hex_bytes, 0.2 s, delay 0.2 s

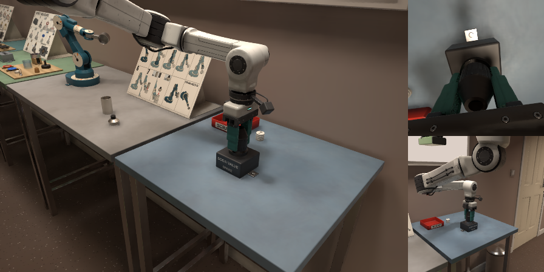R 101 403 753, 0 100 1, -68 0 -74, 46. Base. Camera 484, 0 46 89, 100 -1 0

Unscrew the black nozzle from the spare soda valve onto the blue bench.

8008008007FE7FF7389D7800800800
